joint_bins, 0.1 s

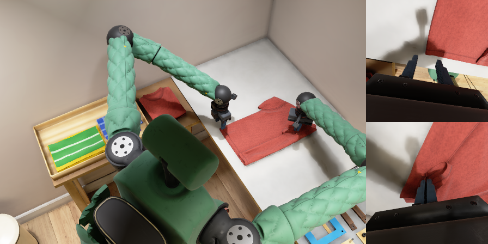R joints 90 26 -112 87 91 -68 -143, 846 -57 42, 1 0 -100, -41 91 0, 3. L joints 101 52 -124 122 -98 63 -131, 618 236 61, -2 -3 -100, -35 -94 4, 44. Torso joints 700. Base. Camera -273 -394 1620, 41 41 -82, 67 -74 -4

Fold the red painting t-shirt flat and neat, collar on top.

128 128 128 128 128 127 131 3 128 128 128 128 128 128 128 102 128 128 128 128
